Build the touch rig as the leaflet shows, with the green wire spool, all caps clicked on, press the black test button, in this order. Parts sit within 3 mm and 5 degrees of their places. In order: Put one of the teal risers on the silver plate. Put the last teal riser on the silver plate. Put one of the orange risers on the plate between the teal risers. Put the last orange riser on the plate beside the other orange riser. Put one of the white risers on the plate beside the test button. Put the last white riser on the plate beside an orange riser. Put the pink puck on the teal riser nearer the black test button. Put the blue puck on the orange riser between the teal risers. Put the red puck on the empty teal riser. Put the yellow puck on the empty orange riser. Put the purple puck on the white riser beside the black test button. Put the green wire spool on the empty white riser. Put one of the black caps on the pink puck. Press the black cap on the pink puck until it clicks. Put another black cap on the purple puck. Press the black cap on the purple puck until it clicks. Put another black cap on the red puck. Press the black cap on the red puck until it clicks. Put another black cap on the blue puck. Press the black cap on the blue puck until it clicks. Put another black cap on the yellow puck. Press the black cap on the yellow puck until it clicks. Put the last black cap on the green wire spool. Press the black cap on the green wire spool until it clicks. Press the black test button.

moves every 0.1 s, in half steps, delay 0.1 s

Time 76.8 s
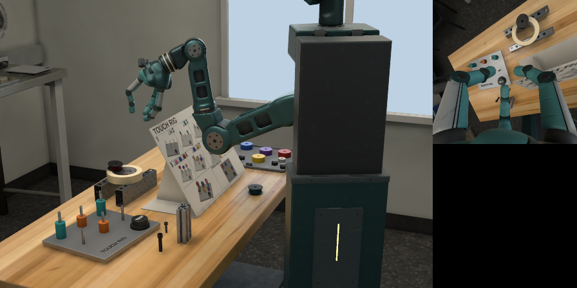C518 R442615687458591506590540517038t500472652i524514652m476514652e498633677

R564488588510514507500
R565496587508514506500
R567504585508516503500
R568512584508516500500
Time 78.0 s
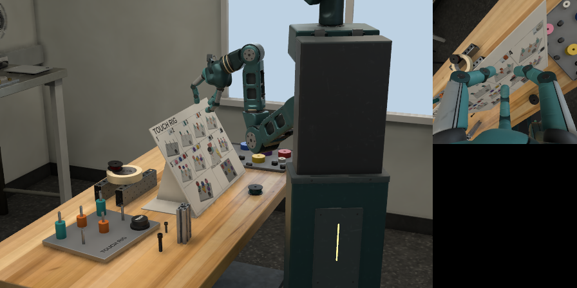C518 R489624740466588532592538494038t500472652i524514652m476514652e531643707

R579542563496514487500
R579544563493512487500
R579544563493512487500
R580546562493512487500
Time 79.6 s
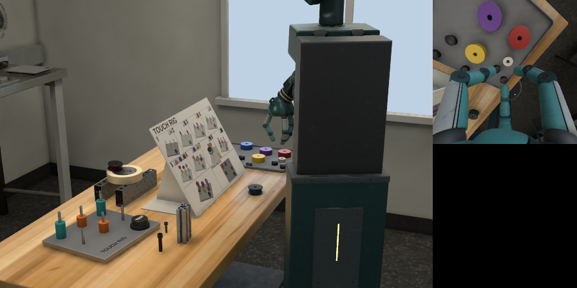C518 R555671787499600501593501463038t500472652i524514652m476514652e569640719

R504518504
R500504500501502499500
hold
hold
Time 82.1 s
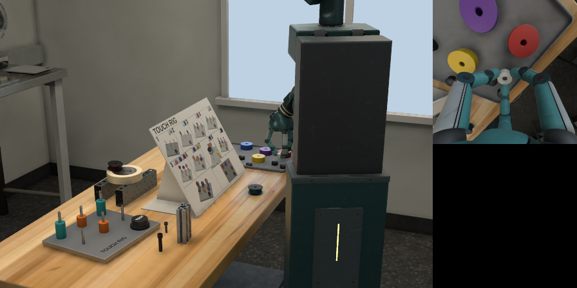C518 R555684787500600501593500463022t500481651i517510652m483510651e569644717

R429452463497484500500
R430454461499484501500
R437458463500486500500
R451468472500488500500
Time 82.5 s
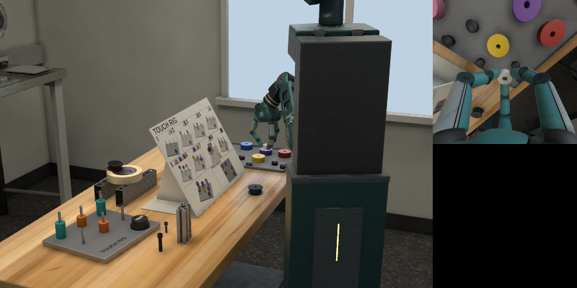C518 R539671779500600501597500475022t500481651i517510652m483510651e562645716

R467478482499492501500
R483490491
hold
hold
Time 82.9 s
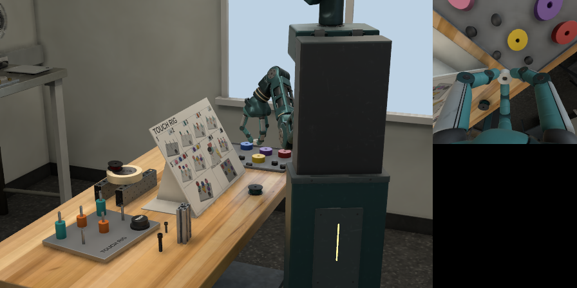C518 R531666774500600501598500481022t500481651i517510652m483510651e557644716

hold
hold
hold
B497500499
B488500496
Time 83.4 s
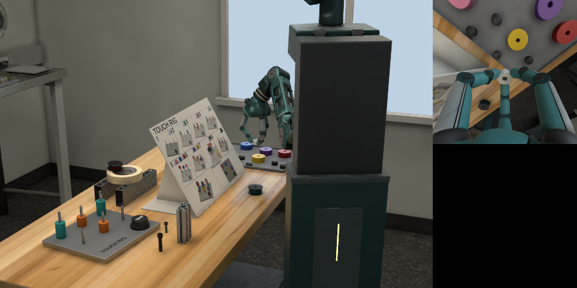C518 R531666774499600500598501481022t500481651i517510652m483510651e557644716

B475500493
R502494493 B463500489
B453501486
B445501483
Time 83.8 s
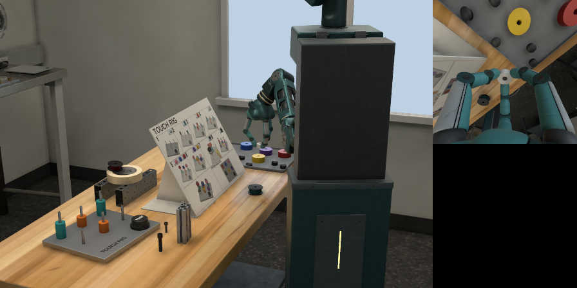C518 R535667763499600500598500478022t500481651i517510652m483510651e559644706

B439501483
B437501483
B437501482
B441501483
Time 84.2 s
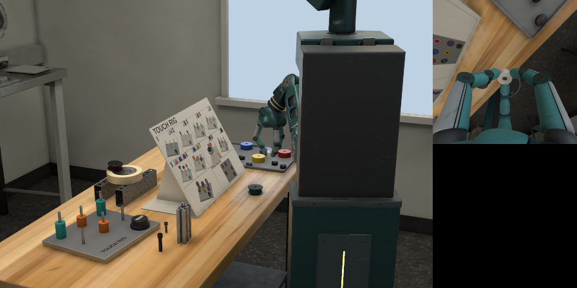C518 R542666738499600500596501473022t500481651i517510652m483510651e563644681

B446501484
B455501487
B466500491
B479500495
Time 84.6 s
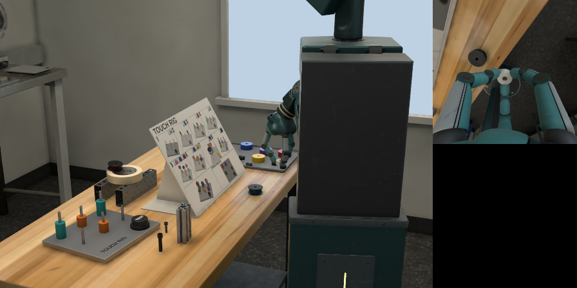C518 R547666716499600501595501469022t500481651i517510652m483510651e566644658

R499504507498500499500 B491500498
hold
hold
hold
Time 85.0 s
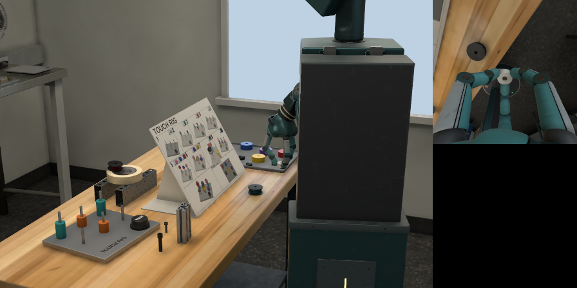C518 R547666714500600500595500468022t500481651i517510652m483510651e565644652

hold
hold
hold
hold
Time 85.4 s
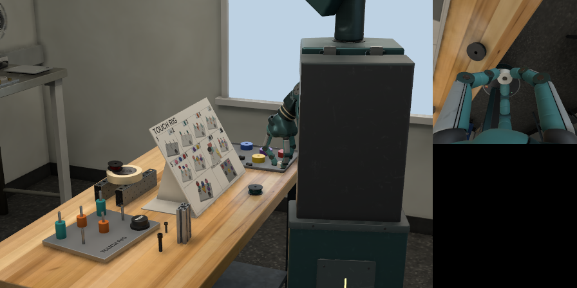C518 R547666713500600500595500468022t500481651i517510652m483510651e565644652

R480500489
R457498470502498501500
R435498450504498501500
R423498437504498501500
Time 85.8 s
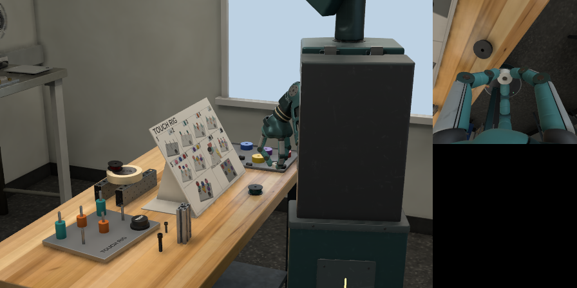C518 R541666709499600501595501469022t500481651i517510652m483510651e563646651

R415496430506496502500
R412496431507494504500
R410496434509490505500
R407494437508488506500
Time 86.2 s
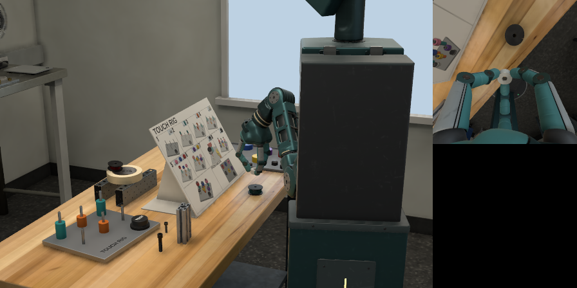C518 R523665695498600507596504473022t500481651i517510652m483510651e554654642

R404494440509488508500
R402492443509488508500
R405492443506486508500
R405492443505484509500
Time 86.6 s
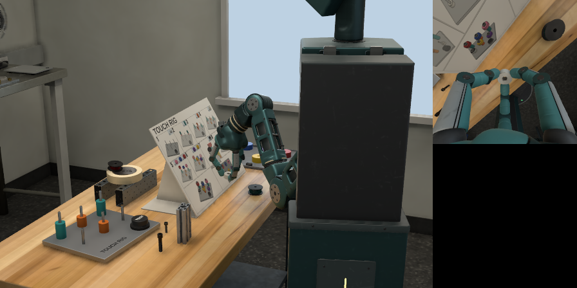C518 R501663682492599513598511482022t500480651i517510652m483510651e544658633

R407492440505484509500
R410490436505486509500
R411490432504486508500
R412492431501488506500
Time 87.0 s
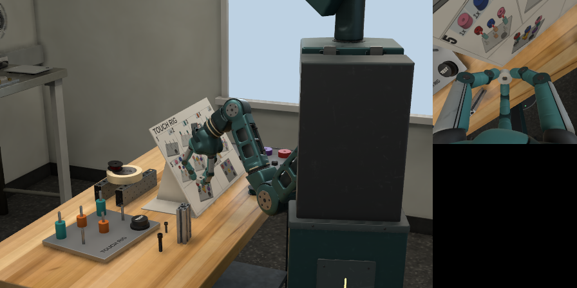C518 R483662670485598516598516493022t500480651i517510652m483510651e535659626

R412494431497490503500
R411496432496492502500
R406502441491496498500
R401508457488502493500
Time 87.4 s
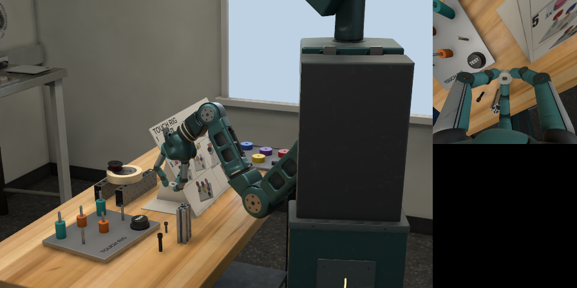C518 R461661654482597513598518500022t500480651i517510652m483510651e525658620

R395516483487508487500
R392524505489514485500
R406526524490514487500
R421526533492514488500
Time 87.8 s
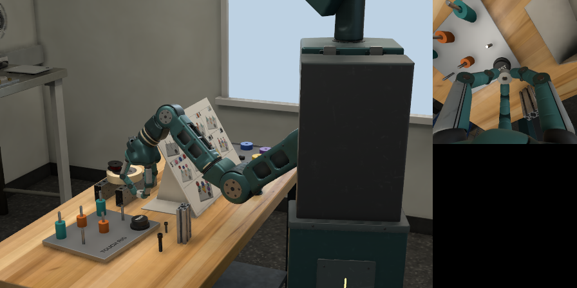C518 R439665651493600504599507492022t500480651i517510652m483510651e511646619

R437526533494512492500
R454528527497508495500
R474524520500504497500
R490512512500502500500m513491493
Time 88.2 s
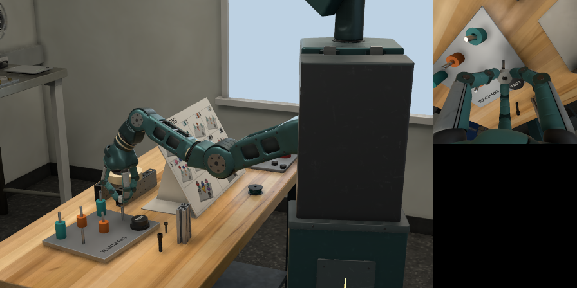C518 R427671656501600500599499485022t500480651i517510652m483510651e500630622

R498504506
hold
R502500501
hold
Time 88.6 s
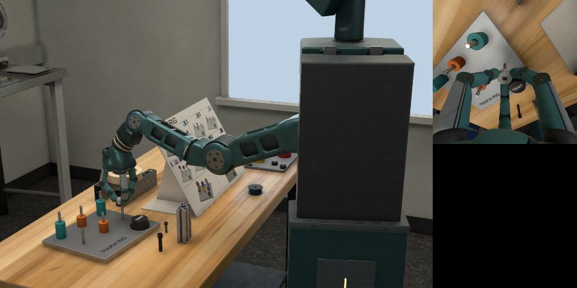C518 R426672657500600500599500484022t500480651i517510652m483510651e499628623

hold
R503506500
R503514500
R501520498
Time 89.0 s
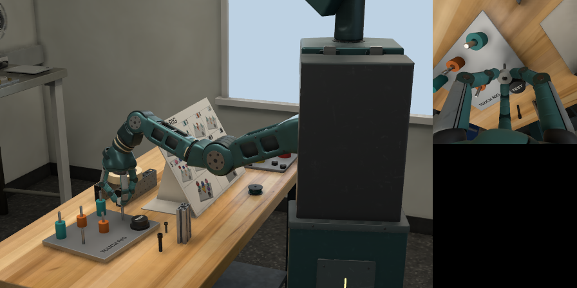C518 R426673657500600500599500484022t500480651i517510652m483510651e500629623

R501524498
R501536498
R500548500t500509496i487492493m511493494
R502546501t500503499i495497498m504497498
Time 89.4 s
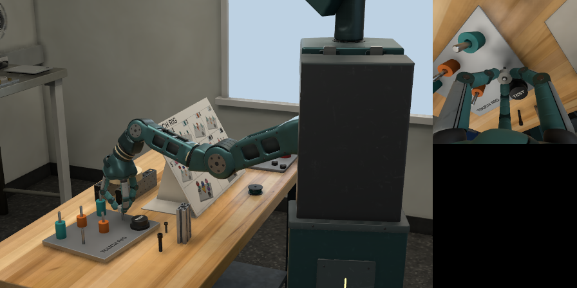C518 R426680657500600500599500484022t500480651i517510652m483510651e501631622

R502534501t500499500i501500500m499500500
R502518501t500499500
Rt500499500i501501500m499501500
R500500500t500498500i502501500m498501500
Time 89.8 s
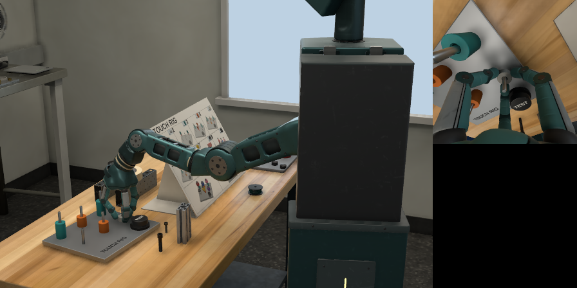C518 R426686657500600500599500484026t500478652i518510652m482511652e501632622

Rt500495500i505503500m496502500
Rt500494500i505503500m495503500
Rt500497500
R500488500
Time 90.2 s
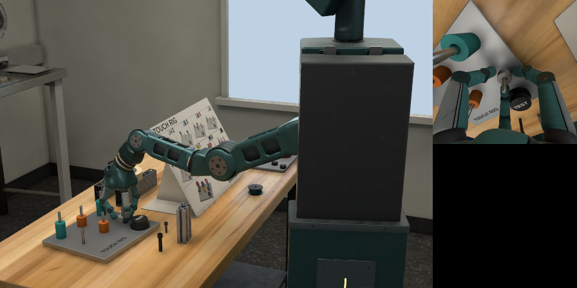C518 R426686657500600500599500484036t500473652i523513652m477513652e501632622

R498468499t500500501
R492446491500498500500
R479424478500494500500
R468414463501490498500m500500501
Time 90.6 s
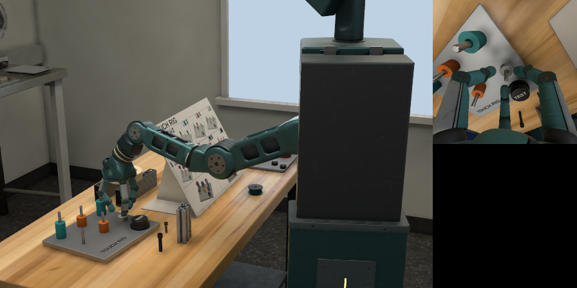C518 R425677656500600500599500485038t500472653i524514652m476514652e500631622

R458418450500488497500
R454426442498488499500
R454428442500488500500
R462438451500490500500
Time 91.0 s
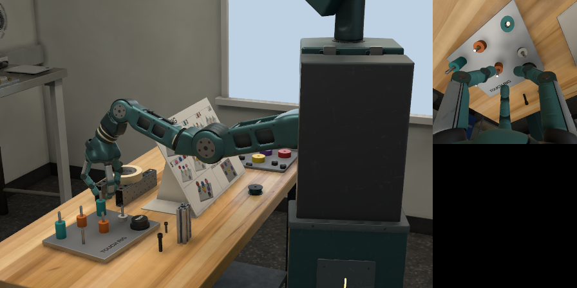C518 R416660645501600500600499494039t500472653i524514652m476514653e493619619

R472452464499494502500
R484472479499496502500
hold
R498498499
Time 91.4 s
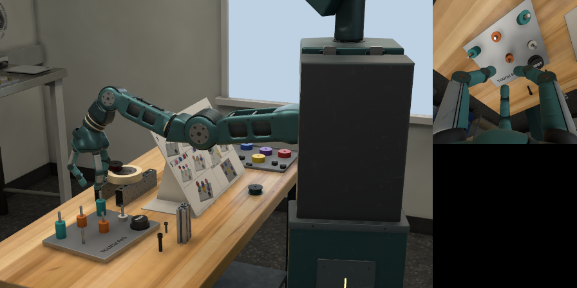C518 R411651638500600500600500499038t500472653i524514652m476514653e489608615

R500500500
hold
B501500500
B506500499
B513500497
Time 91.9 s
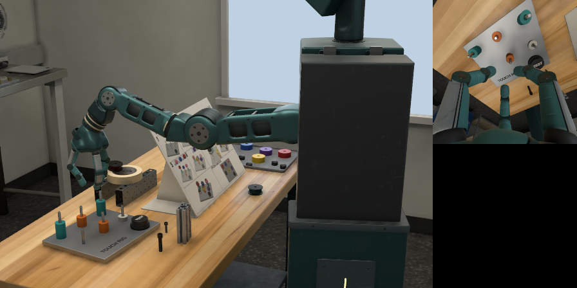C518 R411651638500600500600500499038t500472653i524514652m476514653e488608615

B519500494
B525500492
B532500491
B538500490
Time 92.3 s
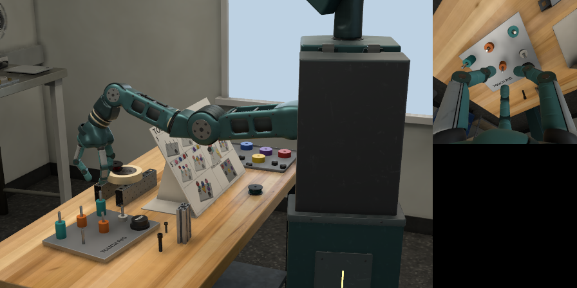C518 R413651650500600500600500497038t500472653i524514652m476514653e490608624

B543500488
B548499487
B553499485
B558499485
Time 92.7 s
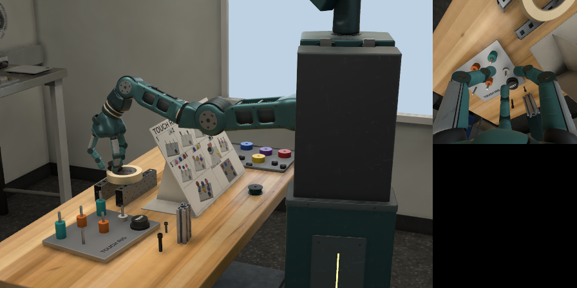C518 R419651675500600500600500493038t500472653i524514652m476514653e495608645

B561499485
B565499484
B568499483
B570499481
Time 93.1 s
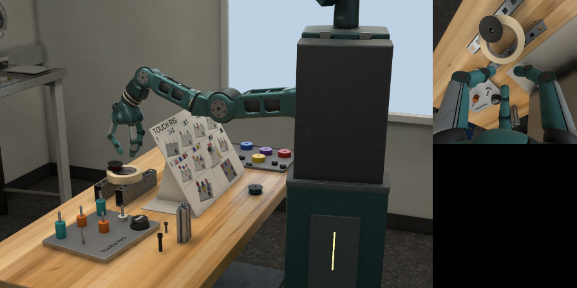C518 R428651709500600500599500488038t500472653i524514652m476514653e502608674

B571499481
B573499481
R502500501 B573499480
B573498480
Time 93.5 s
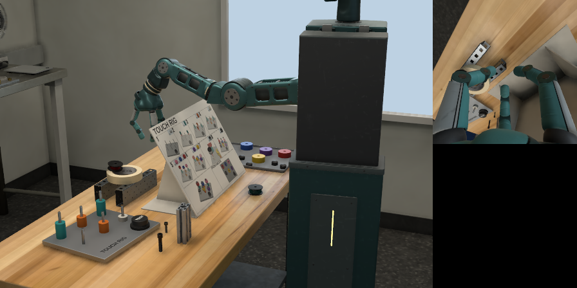C518 R441651747500600500599500483038t500472653i524514652m476514653e513608708

B572498481
R501498498 B570499483
B569499483
B567499482
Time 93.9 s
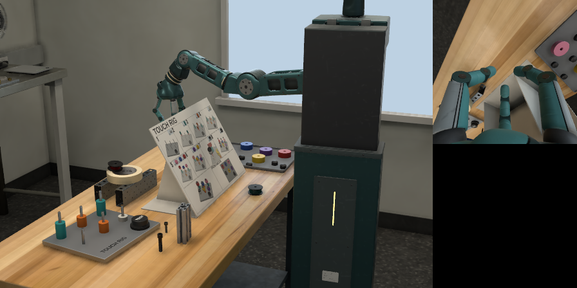C518 R456651785500600500597500477038t500472653i524514652m476514653e525608742

B564499483
B560499485
B555499485
B550499487
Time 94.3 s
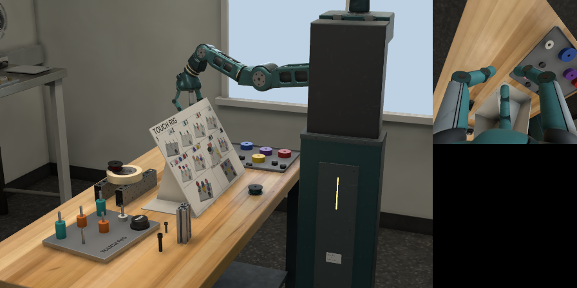C518 R471651818500600499596500472038t500472653i524514652m476514653e539608772

B546499489
B540499490
B534499492
B529500494
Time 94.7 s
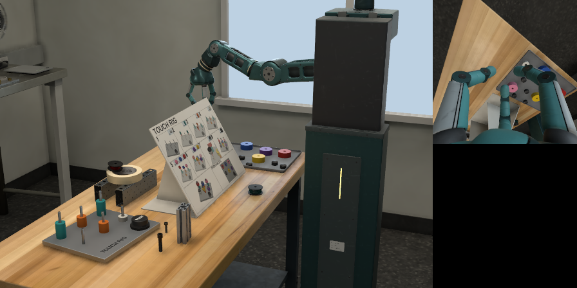C518 R483651840500600499595500469038t500472653i524514652m476514653e549608792

B523500496
B516500495
B509500496
hold
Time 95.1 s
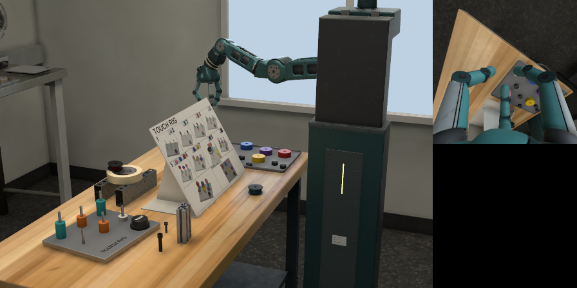C518 R488651850500600499595500467038t500472653i524514652m476514653e554608803

hold
R503504493500492500500
R509512488500484500500
R516520485500474500500
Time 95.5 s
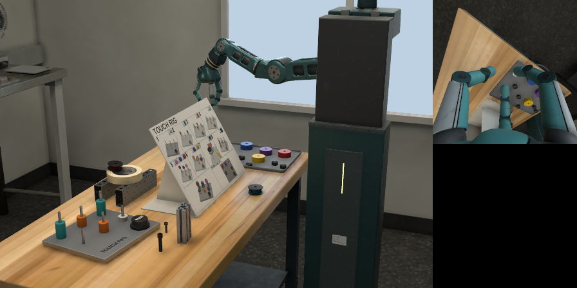C518 R489652849500600500596500471038t500472653i524514652m476514653e555609804

R521522480500466500500
R522524476500464500500
R521526474500462500500
R523532473498462499500
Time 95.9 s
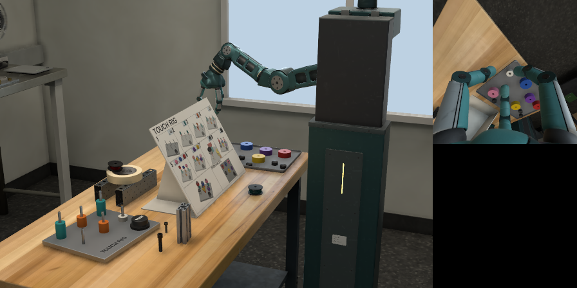C518 R493657844500600500600500495038t500472653i524514652m476514653e558619803

R524534471498462499500
R526534471498462499500
R525534473498462499500
R524532475500462500500
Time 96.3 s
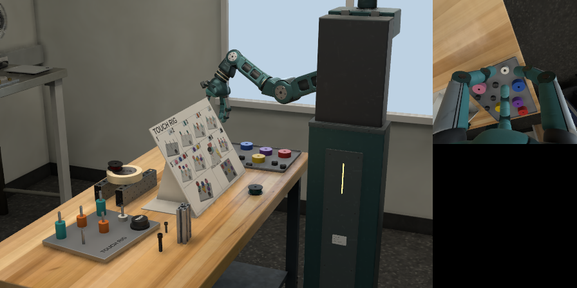C518 R498664838500600500597500524038t500472653i524514652m476514653e562627802

R523530474500462500500
R520528476498464499500
R519526479498466499500
R515526484498472499500
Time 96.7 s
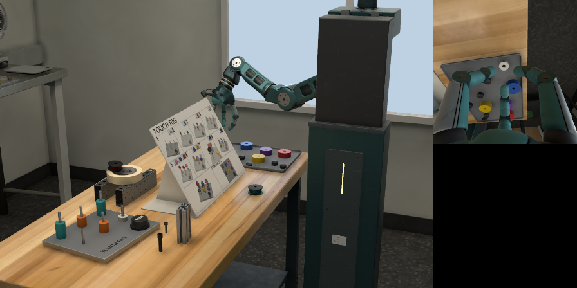C518 R503671833500600500586500550038t500472653i524514652m476514653e564634800

R509524488500482500500
R505514493500492500500
hold
hold
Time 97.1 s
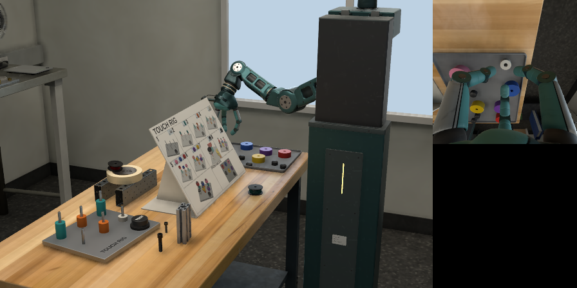C518 R504675831500600500580500560038t500472653i524514652m476514653e566636799

hold
hold
hold
R501500503
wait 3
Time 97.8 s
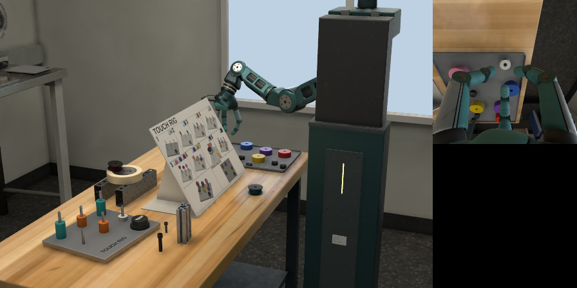C518 R505675831500600500580500560038t500472653i524514652m476514653e566636800

R500520500
R499542502
R499552502
R499548502
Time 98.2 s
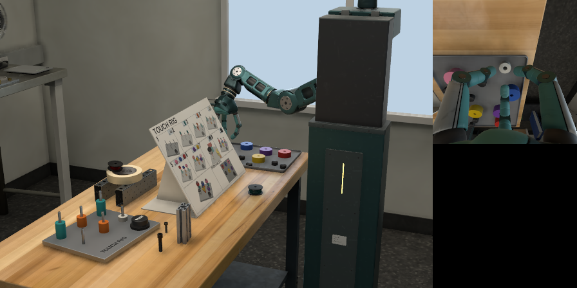C518 R504680832500600500580500560038t500472653i524514652m476514653e566637799

R500538500500498500500
R501528498
R500516500500500500500
hold
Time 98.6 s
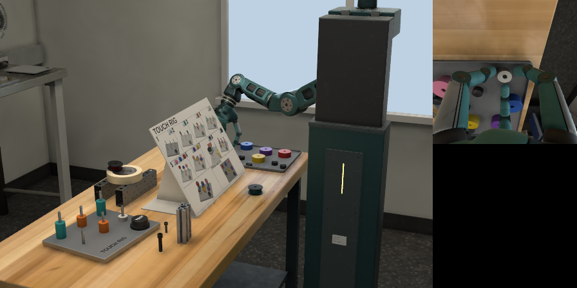C518 R504688832500600500580500561038t500472653i524514652m476514653e567638799

R500498500
Rt500504500i498499500m503498500
Rt500509500i493496500m508495500
Rt500513500i490494500m511493500
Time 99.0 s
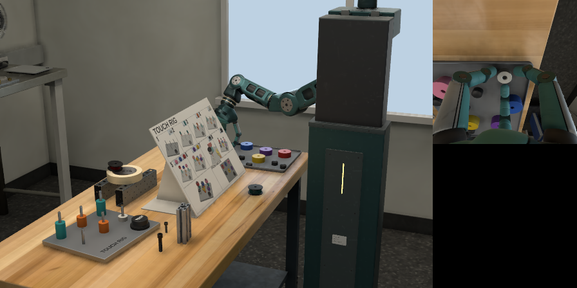C518 R504688832500600500580500560035t500475653i523513652m477513653e567638799

Rt500512500i490494500m511493500
Rt500502499i498499499m503498499
R500502500t500506496i492495495m509495494
R500504500t500511493i486492491m515491490
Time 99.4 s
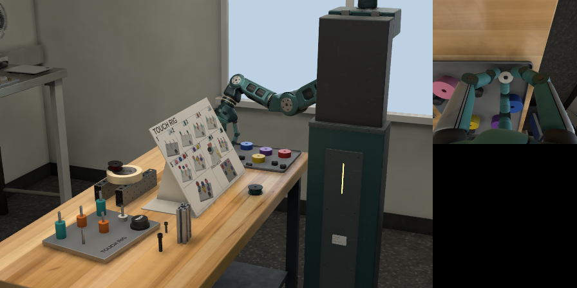C518 R504688832500600500580500560024t500481654i519511654m482510654e567638799

Rt500514492i483490490m518490489
hold
Rt500513494
hold
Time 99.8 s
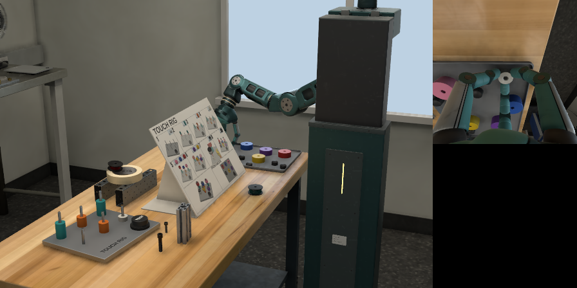C518 R504688832500600500580500560022t500482652i518510652m483510653e567638798

hold
R498480499
R491458496502502501500
R468442490501506503500
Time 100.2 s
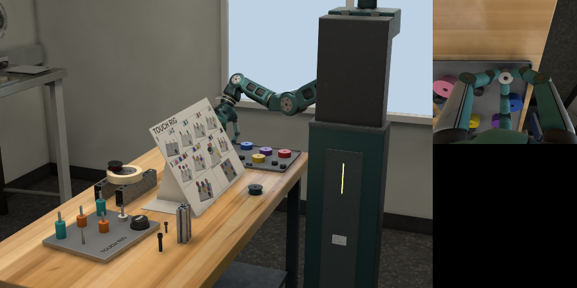C518 R504687831500600499580500560022t500481652i518510652m483510653e567638799

R444434483502510505500
R429430477502512505500
R428430477502512505500
R428430477502512507500
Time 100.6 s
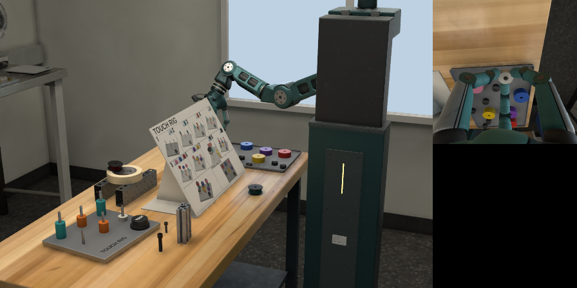C518 R492671828497600501584502554022t500481652i518510652m484510653e560631798

R428428477503512508500
R429430477503512508500
R434436477503512510500
R453454482503508508500
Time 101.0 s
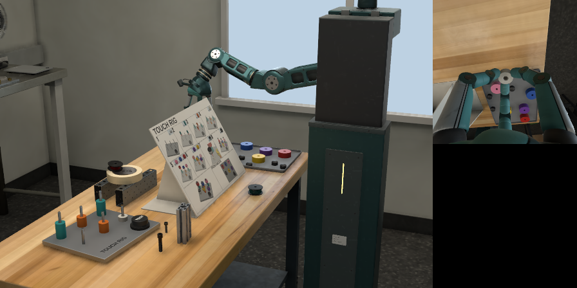C518 R476656823492600504588505546022t500481652i518510652m484510652e551617795

R475472488502504505500
R491488496
hold
hold
